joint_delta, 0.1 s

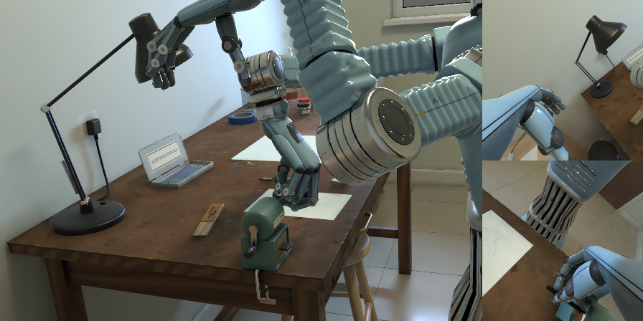R joints 99 12 -63 80 95 -98 -90, 440 159 89, 58 1 -82, -82 5 -57, 1, tips 14 76 127, 24 92 125, 7 95 125, -10 62 89, -14 64 75. L joints 48 82 26 115 80 -106 31, 485 352 357, 0 0 -100, -100 0 0, 108, tips 16 -23 126, 25 -155 127, 7 -155 127, -11 -156 122, -28 -156 103. Torso joints 248. Camera 84 1124 483, 40 -87 -29, -92 -39 -10

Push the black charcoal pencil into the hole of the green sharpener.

R516502484496517514499499t500505499i500499499m499496498r500500500l500500500 L503502499499502499500500 T499
